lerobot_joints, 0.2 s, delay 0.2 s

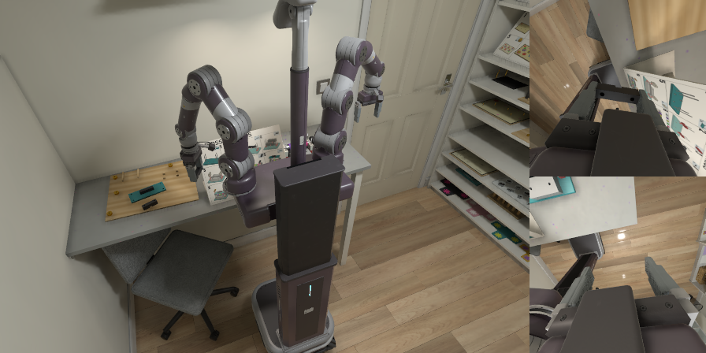R joints 59 9 4 115 0 52 -59, 231 -469 330, 0 0 -100, 0 -100 0, 94. L joints 34 -4 31 125 0 28 26, 266 330 227, 0 0 -100, 87 -50 0, 71. Torso joints 906. Base. Camera -850 362 1094, 73 -22 -65, -33 -94 -5
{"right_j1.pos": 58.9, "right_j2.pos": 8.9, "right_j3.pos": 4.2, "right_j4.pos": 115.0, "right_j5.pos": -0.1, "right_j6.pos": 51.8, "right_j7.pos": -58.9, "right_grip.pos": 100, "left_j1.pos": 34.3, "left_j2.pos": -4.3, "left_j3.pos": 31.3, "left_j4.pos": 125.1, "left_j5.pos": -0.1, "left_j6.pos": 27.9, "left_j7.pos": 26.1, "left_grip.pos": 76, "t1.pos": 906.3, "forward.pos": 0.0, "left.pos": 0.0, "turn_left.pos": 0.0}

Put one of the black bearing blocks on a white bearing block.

{"right_j1.pos": 59.0, "right_j2.pos": 9.1, "right_j3.pos": 4.2, "right_j4.pos": 114.9, "right_j5.pos": 0.0, "right_j6.pos": 51.9, "right_j7.pos": -59.0, "right_grip.pos": 100, "left_j1.pos": 34.2, "left_j2.pos": -4.4, "left_j3.pos": 31.3, "left_j4.pos": 125.2, "left_j5.pos": -0.2, "left_j6.pos": 27.9, "left_j7.pos": 26.3, "left_grip.pos": 65, "t1.pos": 906.3, "forward.pos": 0.1, "left.pos": -99.7, "turn_left.pos": 0.1}
